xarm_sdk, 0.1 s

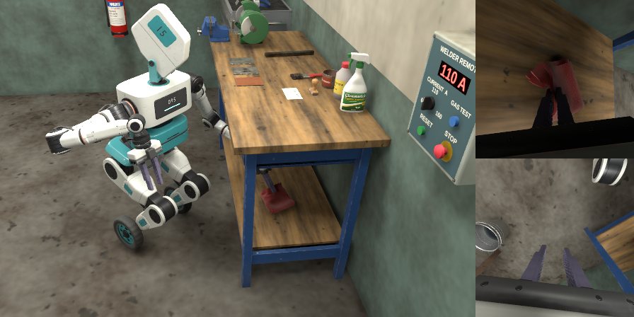R 396 -351 766, 26 0 -97, 0 100 0, 39. L 475 415 312, 58 -1 -81, 73 -42 53, 9. Camera 1449 -1193 1763, -51 66 -55, 79 61 1
right.set_servo_cartesian([396.5, -350.8, 766.4, 179.9, 14.9, 179.9])
right.set_gripper_position(259)
left.set_servo_cartesian([475.5, 415.1, 312.2, 146.7, -13.6, 69.0])
left.set_gripper_position(62)

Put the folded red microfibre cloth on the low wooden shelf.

right.set_servo_cartesian([396.6, -350.7, 766.4, 179.8, 15.0, 179.9])
left.set_servo_cartesian([458.8, 427.1, 294.9, 149.8, -13.4, 68.3])
left.set_gripper_position(39)
